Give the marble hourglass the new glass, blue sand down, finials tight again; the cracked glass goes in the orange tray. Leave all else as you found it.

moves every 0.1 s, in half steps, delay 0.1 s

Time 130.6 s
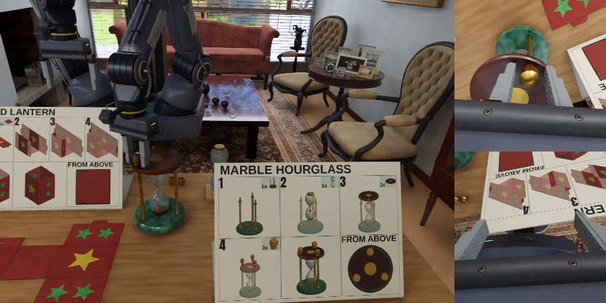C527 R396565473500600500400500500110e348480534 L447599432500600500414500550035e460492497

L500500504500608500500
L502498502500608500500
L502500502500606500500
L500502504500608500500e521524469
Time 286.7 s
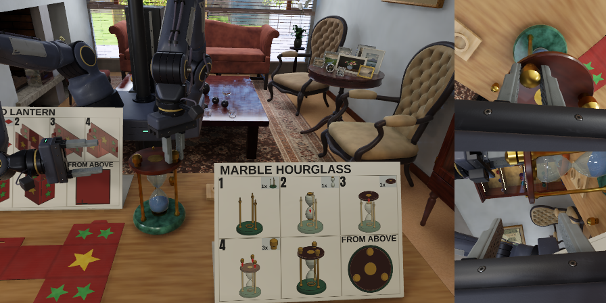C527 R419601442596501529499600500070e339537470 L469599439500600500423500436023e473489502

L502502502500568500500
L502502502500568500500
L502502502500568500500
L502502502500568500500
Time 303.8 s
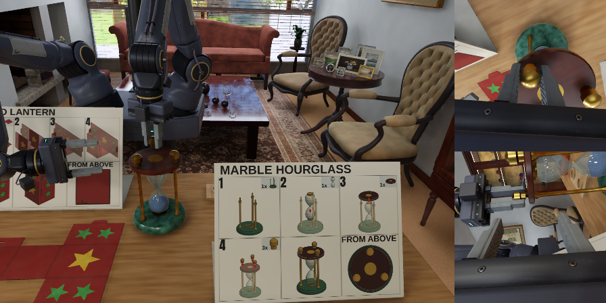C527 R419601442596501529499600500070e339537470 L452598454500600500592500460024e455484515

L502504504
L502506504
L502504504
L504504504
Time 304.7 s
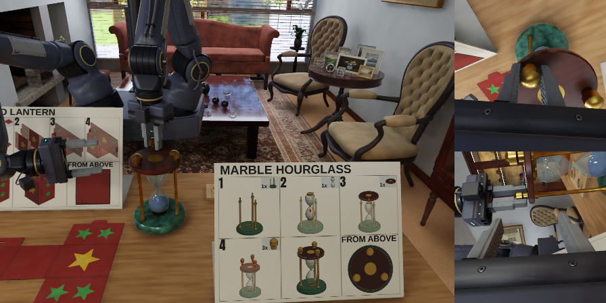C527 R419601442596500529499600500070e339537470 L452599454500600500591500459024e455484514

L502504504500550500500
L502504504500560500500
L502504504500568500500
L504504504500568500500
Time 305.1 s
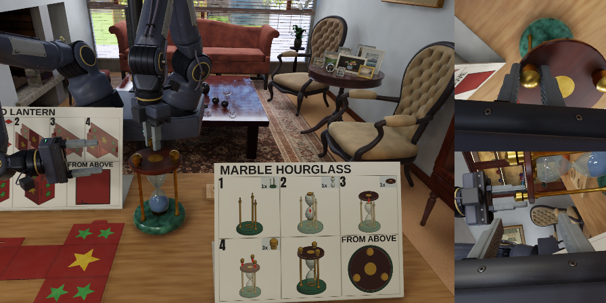C527 R419601442596501529499600500070e339537470 L452599454500600500569500428024e459484513

L504504502500570500500
L504504502500568500500
L504504502500570500500
L504504504500570500500
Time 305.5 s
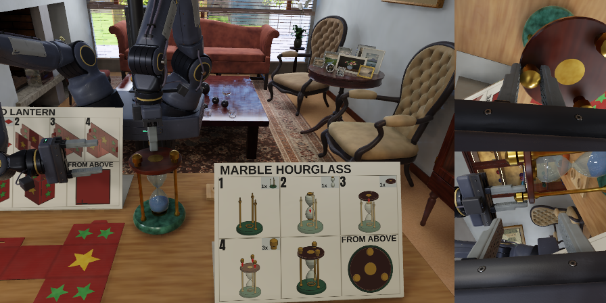C527 R419601442596501529499600500070e339537470 L452599454500600500531500405024e464484512

L504504504500570500500
L504504504500570500500
L504504504500570500500
L504504504500570500500
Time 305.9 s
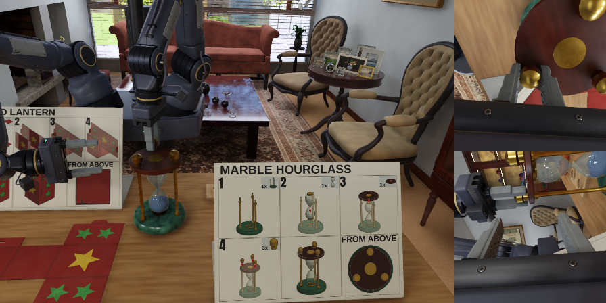C527 R419601442596501529499600500070e339537470 L452599454500600500474500404024e469484511

L504504504500570500500
L504504502500568500500
L504504502500568500500
L502504504500568500500
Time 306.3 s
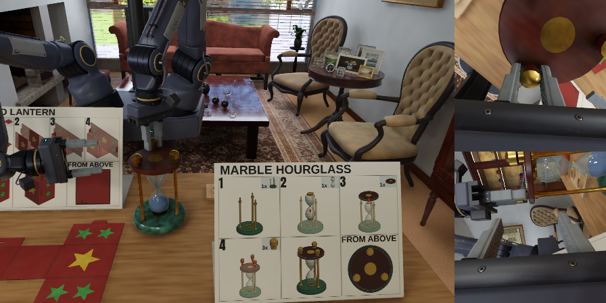C527 R419601442596501529499600500070e339537470 L452599454500600500430500429024e474485510

L502504504500570500500
L502504504500568500500
L504504504500570500500
L504504504500570500500
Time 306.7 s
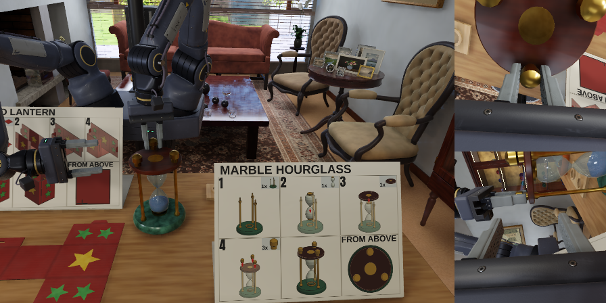C527 R419601442596501529499600500070e339537470 L452599454500600500406500466024e478486509

L504504504500570500500
L502504502500568500500
L502504502500570500500
L502504502500570500500
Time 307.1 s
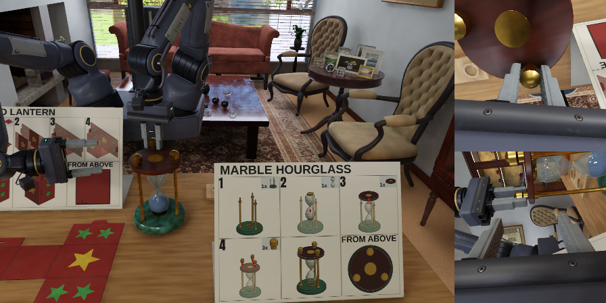C527 R419601442596501529499600500070e339537470 L452599454500600500403500524024e482487508

L502504504500568500500
L502504504500570500500
L502504504500572500500
L502504504500570500500
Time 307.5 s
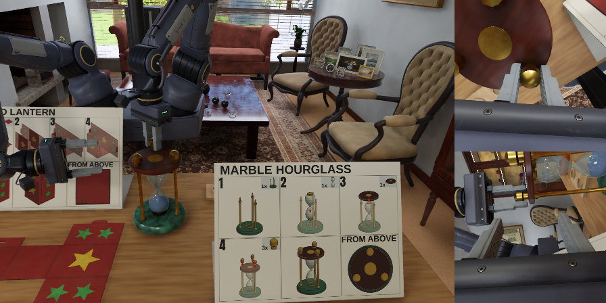C527 R419601442596501529499600500070e339537470 L452599454500600500427499568024e485488507

L502502504500570500500
L502502504500568500500
L502502504500568500500
L502502504500570500500
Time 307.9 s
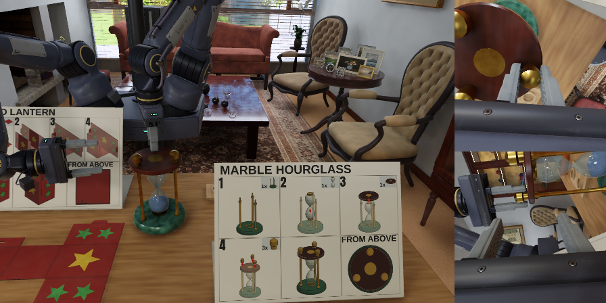C527 R419601442596501529499600500070e339537470 L452599454500600500463500593024e489489506

L502504504500570500500
L504502504500568500500
L504502504500570500500
L504502504500570500500
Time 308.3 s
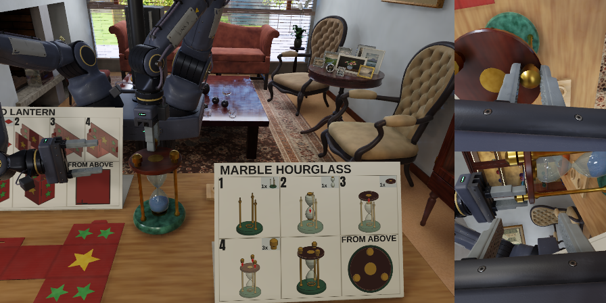C527 R419601442596501529499600500070e339537470 L452599454500600500520500598024e492491505

L502502504500570500500
L502502504500568500500
L502502504500570500500
L502502504500568500500
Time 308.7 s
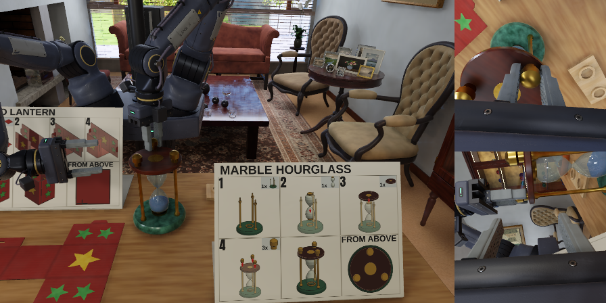C527 R419601442596501529499600500070e339537470 L452599454500600500566500575024e495492504

L502502504500570500500
L502502504500568500500
L502502504500570500500
L502502504500568500500
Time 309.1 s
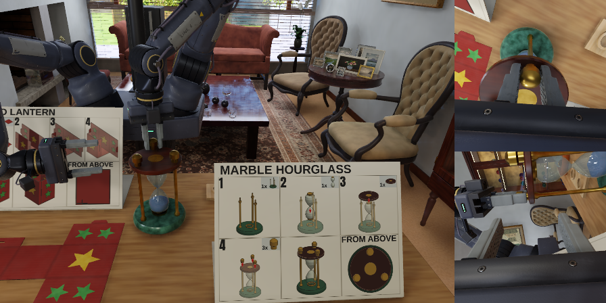C527 R419601442596501529499600500070e339537470 L452599454500600500595500533024e498494503

L502502504500568500500
L502502504500570500500
L502502504500568500500
L502502504500570500500
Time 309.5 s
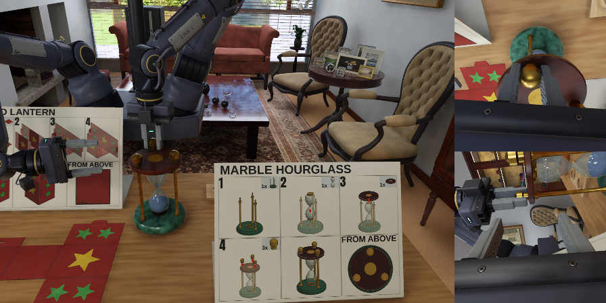C527 R419601442596501529499600500070e339537470 L452599454500600500598500482024e501496502

L502502504500570500500
L502502504500564500500
L502502504500538500500
L502502504500514500500
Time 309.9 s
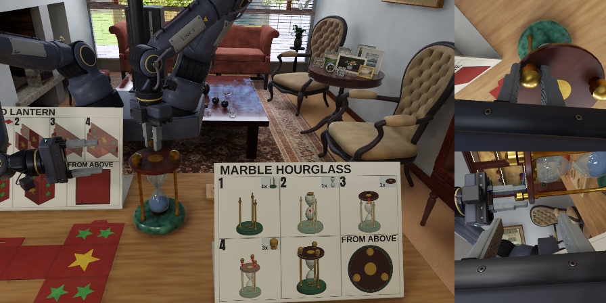C527 R419601442596501529499600500070e339537470 L452599454500600500579500439024e504499500

hold
hold
L502502504500500500514
L502502504500500500512
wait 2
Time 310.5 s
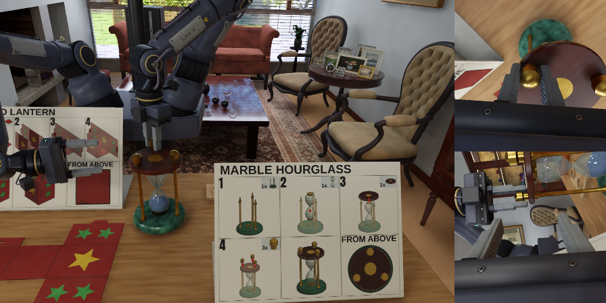C527 R419601442596501529499600500070e339537470 L452599454500600500577500437024e504499500

hold
hold
L500500502498496500500
L500500502498484500500
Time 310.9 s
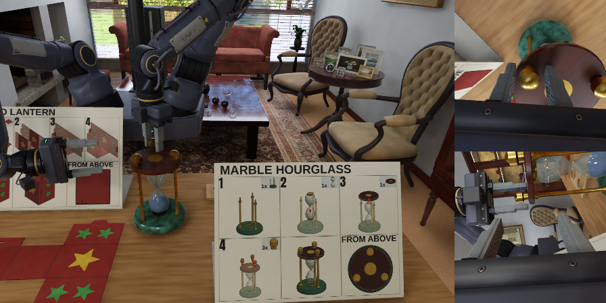C527 R419601442596501529499600500070e339537470 L452599454500600500578500437036e504499500

L500500502500466500500
L500500502500434500500
L500500502500408500500
L500500504500396500500
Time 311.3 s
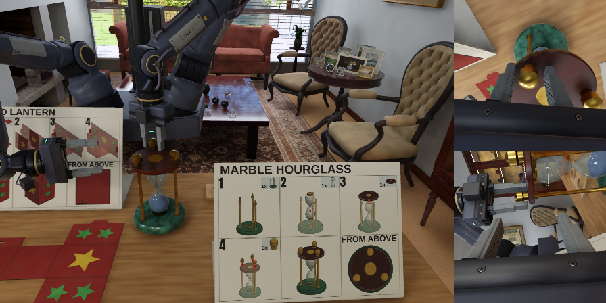C527 R419601442596501529499600500070e339537470 L452599454501600500595499468036e503498501

L498500504500392500500
L500500504500392500500
L500500502498394500500
L500502502500392500500
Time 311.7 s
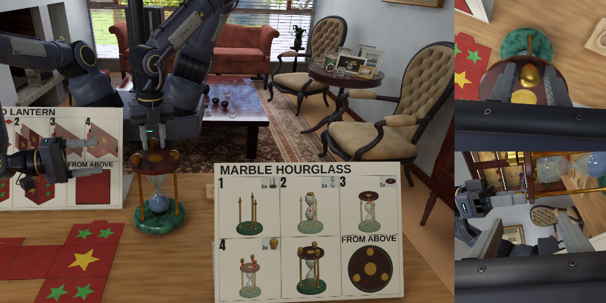C527 R419601442596501529499600500070e339537470 L452599454500600500588500547036e498494503

L500502504500394500500
L500500502500392500500
L498500504500392500500
L498500504500394500500
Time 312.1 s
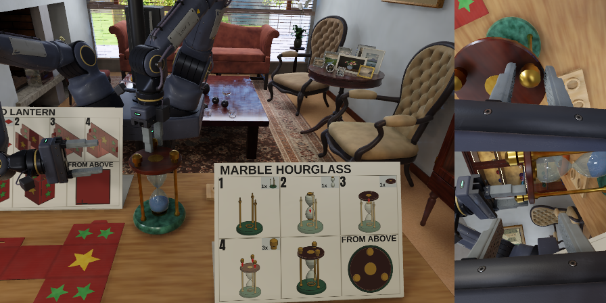C527 R419601442596501529499600500070e339537470 L452599454500600501529499596036e493491505

L500500504500392500500
L500500502500394498500
L500502502500394498500
L500502502500394500500
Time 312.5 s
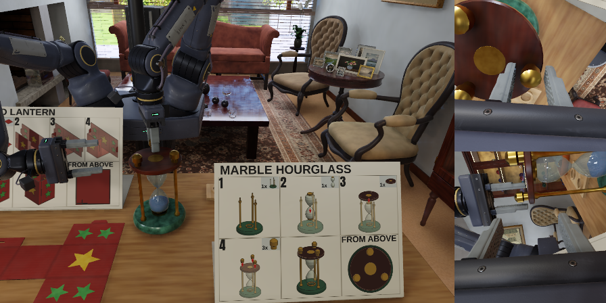C527 R419601442596501529499600500070e339537470 L452599454500600501451499587036e488489506

L500500504500392500500
L500500504500392500500
L500502502500392500500
L502502502500394500500
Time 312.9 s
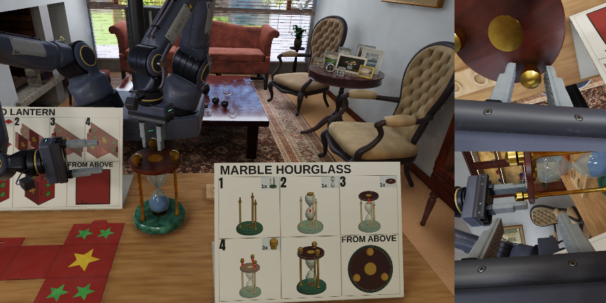C527 R419601442596501529499600500070e339537470 L452599454500600501403499526036e483487508

L500502504500392500500
L500500504500394500500
L500500504500394500500
L500500504498394498500
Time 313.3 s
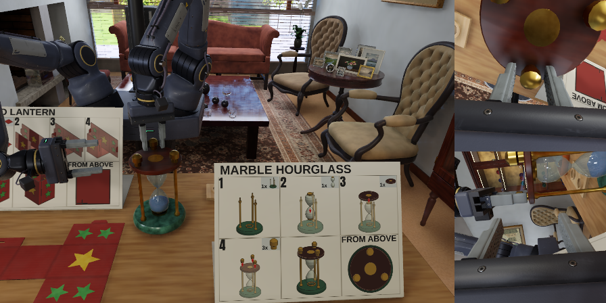C527 R419601442596501529499600500070e339537470 L452599454499600500414499448036e477485509

L500500504500392498500e465508479
L500500504500394500500
L502502502500392500500
L502502504500392500500
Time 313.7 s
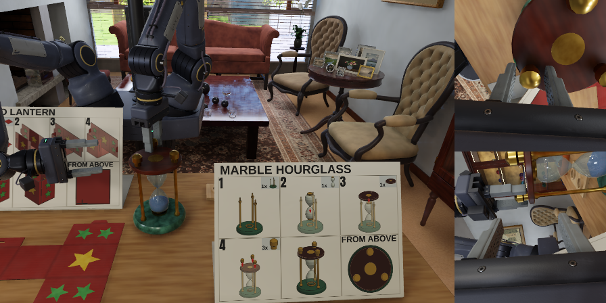C527 R419601442596501529499600500070e339537470 L452599454500600500478500402036e471484510

L502500502498394500500
L502500504498396500500
L500500504500394500500
L500500504500394500500
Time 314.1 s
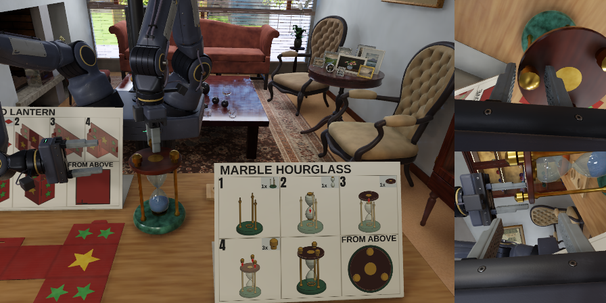C527 R419601442596501529499600500070e339537470 L452599454500600499555500417036e463484512

L500500502500402498500
L500500502500438498500
hold
L502500504
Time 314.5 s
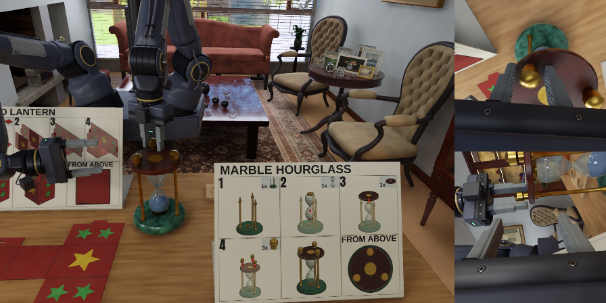C527 R419601442596500529499600500070e339537470 L452599454500600500592500460036e454484514

hold
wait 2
L500500504500500500464
hold
hold
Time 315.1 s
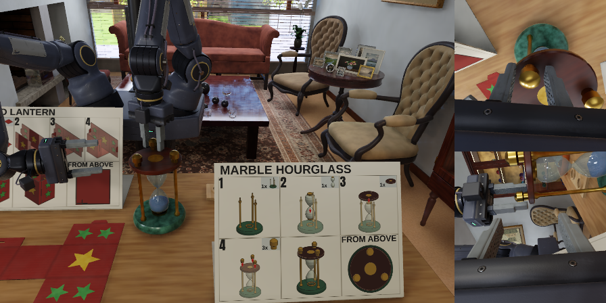C527 R419601442596501529499600500070e339537470 L452599454501600500592500460036e454484514

hold
hold
hold
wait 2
L502502502498514500500
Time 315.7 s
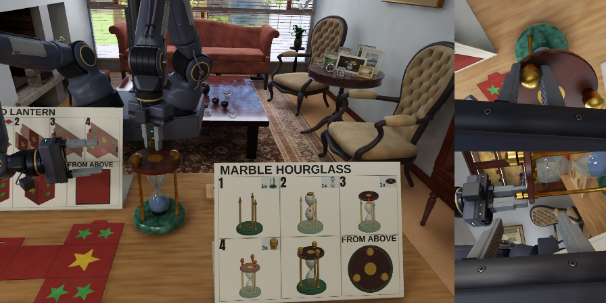C527 R419601442596501529499600500070e339537470 L452599454500600500592500460024e454484514

L502502504500532500500
L502502504500548500500
L502502504500560500500
L502502504500568500500
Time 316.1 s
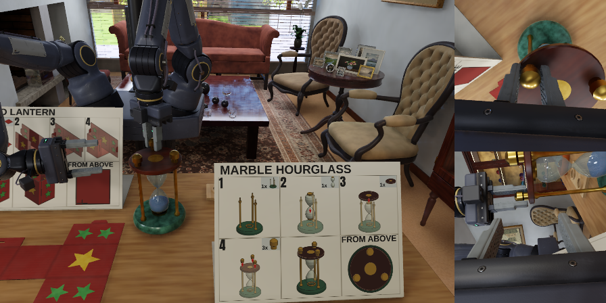C527 R419601442596501529499600500070e339537470 L452599454500600500581500442024e457484513

L502502504500570500500
L502502502500568500500
L502502502500570500500
L502502504500568500500
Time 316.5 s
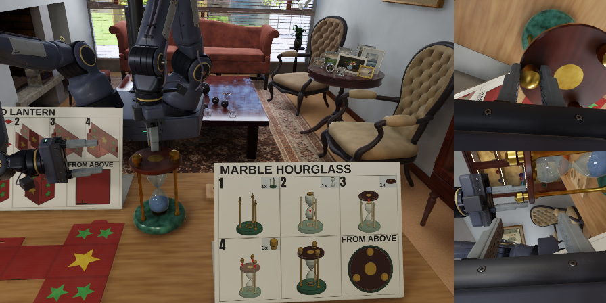C527 R419601442596501529499600500070e339537470 L452599454500600500537500407024e463484512

L502502504500568500500
L502502504500568500500
L502502504500570500500
L502502504500568500500
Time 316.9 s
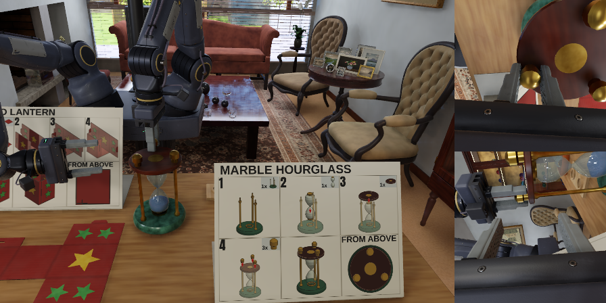C527 R419601442596501529499600500070e339537470 L452599454500600500485500401024e468484511

L502502504500568500500
L502502504500568500500
L502502504500568500500
L502502504500568500500
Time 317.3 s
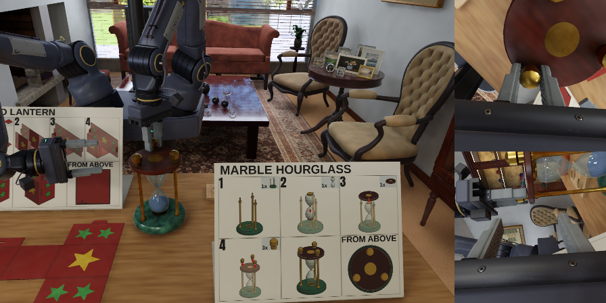C527 R419601442596501529499600500070e339537470 L452599454500600500439500421024e473485510

L502502504500568500500
L502502502500568500500
L502502502500568500500
L502502502500568500500
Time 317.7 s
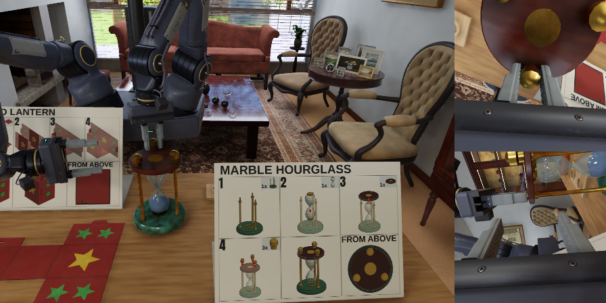C527 R419601442596501529499600500070e339537470 L452599454500600500408500461024e477485509

L502502502500568500500
L502502502500568500500
L502502502500570500500
L502502502500568500500
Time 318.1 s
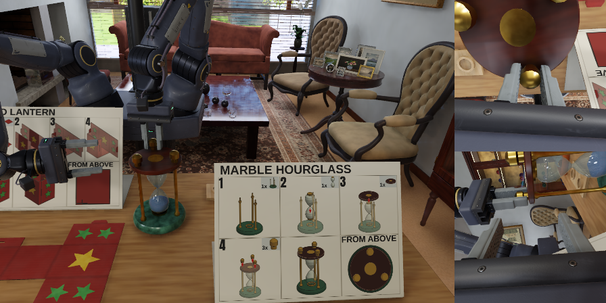C527 R419601442596501529499600500070e339537470 L452599454500600500401500511024e481486508

L502502502500568500500
L502502502500568500500
L502502502500568500500
L502502502500568500500
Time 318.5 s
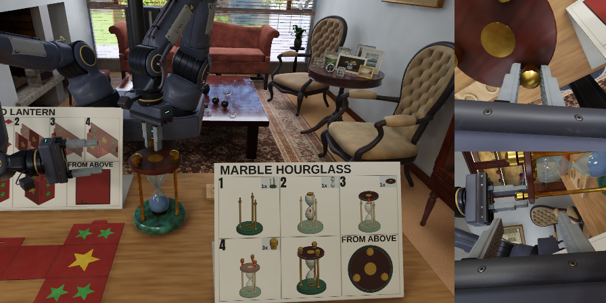C527 R419601442596501529499600500070e339537470 L452599454500600500419500559024e485488507

L502502502500568500500
L502502502500568500500
L502502502500570500500
L502502502500568500500
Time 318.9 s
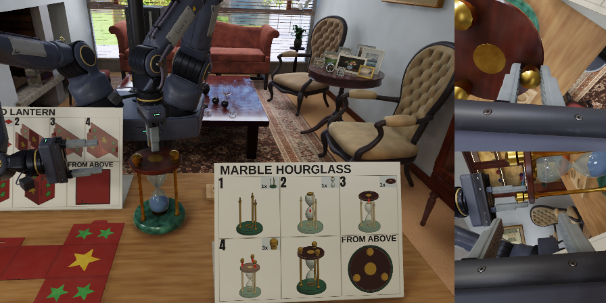C527 R419601442596501529499600500070e339537470 L452599454500600500459500591024e488489506

L502502502500566500500
L502502502500568500500
L502502502500570500500
L502502502500568500500
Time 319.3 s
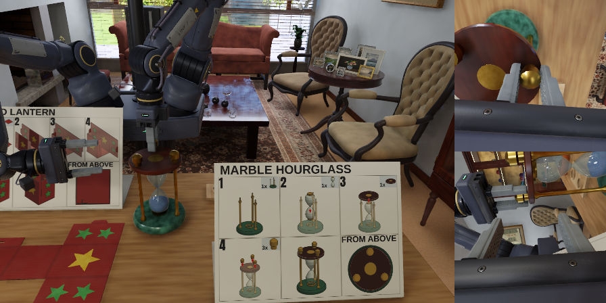C527 R419601442596501529499600500070e339537470 L452599454500600500502500600024e491490505

L502502502500568500500
L502502502500568500500
L502502502500568500500
L502502502500568500500
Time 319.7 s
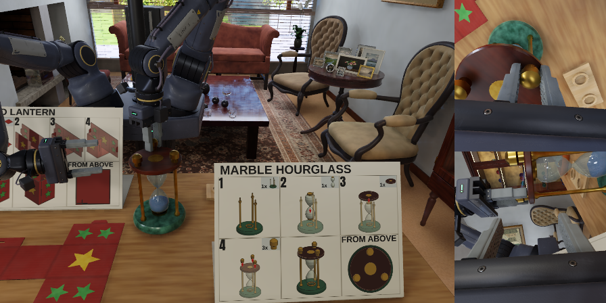C527 R419601442596501529499600500070e339537470 L452599454500600500557500583024e494492504

L502500502500566500500
L502500502500568500500
L502500502500570500500
L502500502500570500500
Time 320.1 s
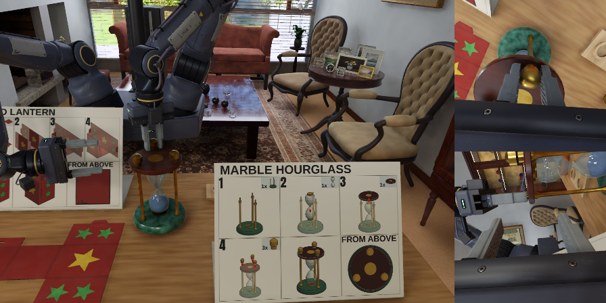C527 R419601442596501529499600500070e339537470 L452599454500600500589500545024e497494503

L502500502500570500500
L502500502500568500500
L502500502500568500500
L502500502500568500500
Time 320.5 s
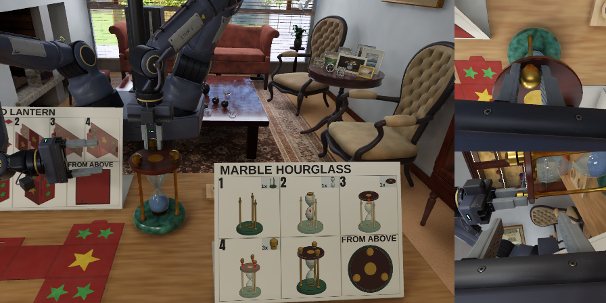C527 R419601442596501529499600500070e339537470 L452599454500600500600500495024e500496502

L502500502500568500500
L502500502498566500500
L500500502500564500500
L500500502500542500500
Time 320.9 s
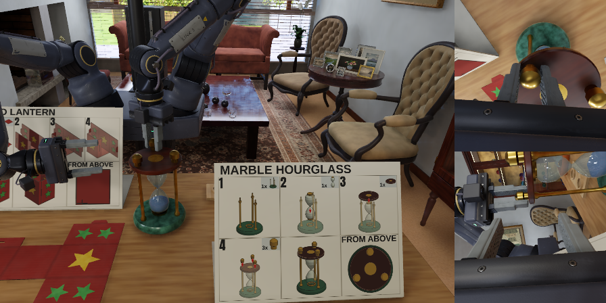C527 R419601442596501529499600500070e339537470 L452599454500600500585500447024e503498501

hold
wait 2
L502500502500500500514
L502500502500500500512
hold
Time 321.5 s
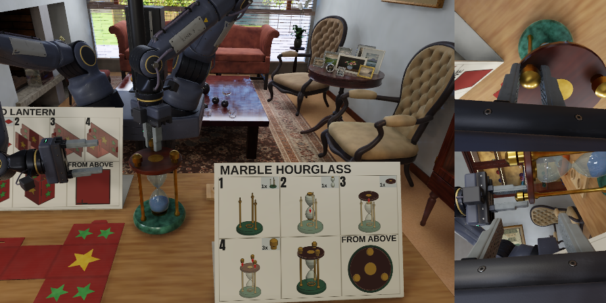C527 R419601442596501529499600500070e339537470 L452599454500600500578500437024e504499500

hold
L500500502
hold
L498500504500492500500
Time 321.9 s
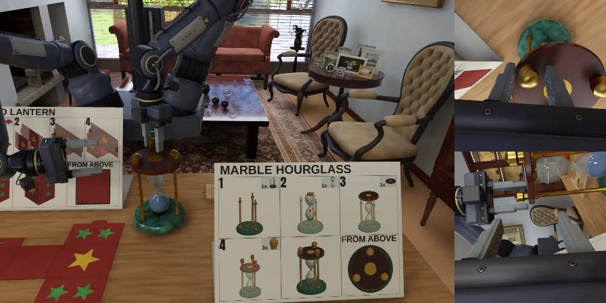C527 R419601442596501529499600500070e339537470 L452599454500600500578500437038e504499500

L498500504498476500500
L500500502498450500500
L500500502500420500500
L500500504500400500500
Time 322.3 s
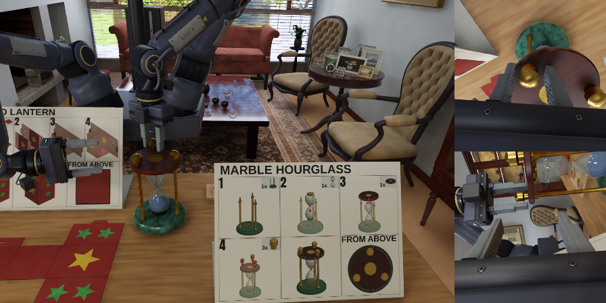C527 R419601442596501529499600500070e339537470 L452599454501600500592499460036e503498501

L500500504500394500500
L500500504500392500500
L500500502500394500500e483506481
L500500502498394500500
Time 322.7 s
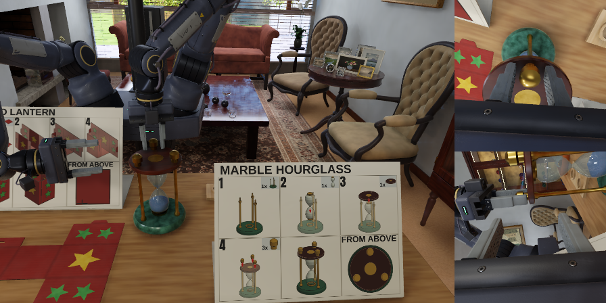C527 R419601442596501529499600500070e339537470 L452599454501600500593499538036e498495502

L502502504500394500500
L500500504500392500500
L500502502500394500500
L500502504500392500500
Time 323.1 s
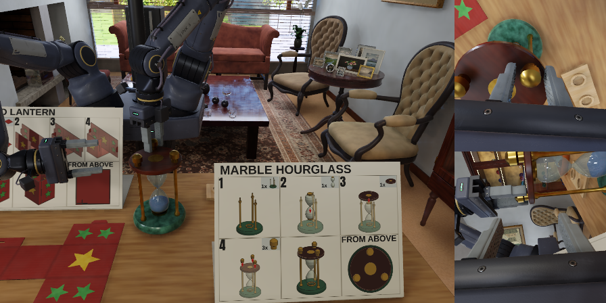C527 R419601442596501529499600500070e339537470 L452599454500600501538500592036e495492504

L500500504500392500500
L500500504500394500500
L498500504500394500500
L498500504500394498500
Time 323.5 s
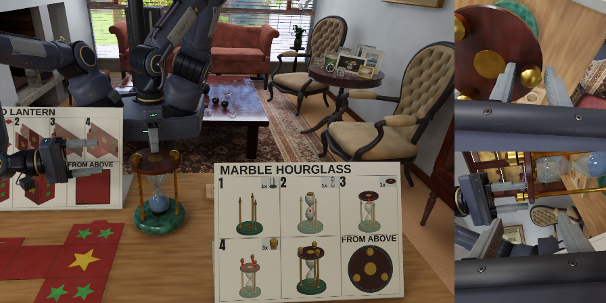C527 R419601442596501529499600500070e339537470 L453599454499600501460499591036e490490506

L500500502500394498500
L500502502500392500500
L500502504500390500500
L500502504500394500500
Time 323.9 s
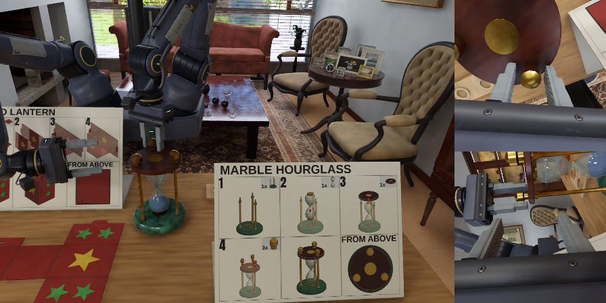C527 R419601442596501529499600500070e339537470 L452599454500600500406500535036e484488507

L500502502500392500500
L502500502500394500500
L502500504500394500500
L500500504498394500500
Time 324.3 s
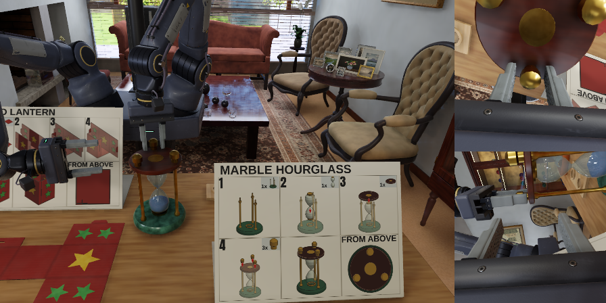C527 R419601442596501529499600500070e339537470 L453599454499600500410500456036e479486509

L500500504498394500500
L500500504500392500500
L500500504500394500500
L500500502500394500500
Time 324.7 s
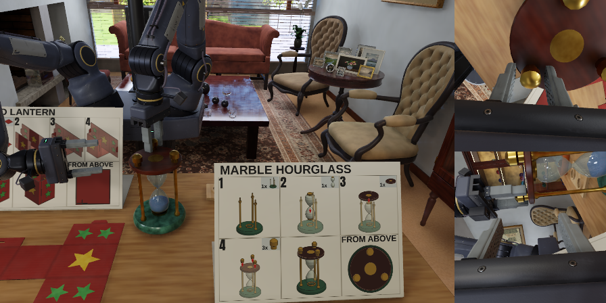C527 R419601442596501529499600500070e339537470 L452599454499600500460499409036e472485511

L500500504500394500500
L500500502500394500500
L502502502500394498500
L502500502500392498500
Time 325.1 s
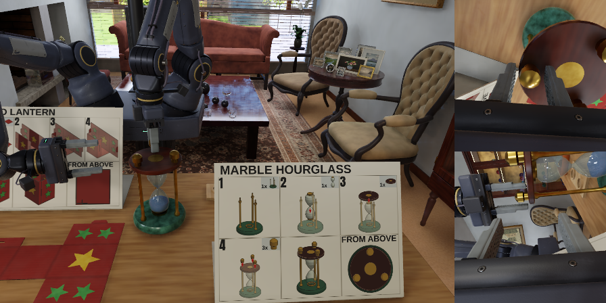C527 R419601442596501529499600500070e339537470 L452599454500600500547500411036e464484512

L500500504500394500500
L500500504498418500500
L500500504500460500500
L502500504500490500500
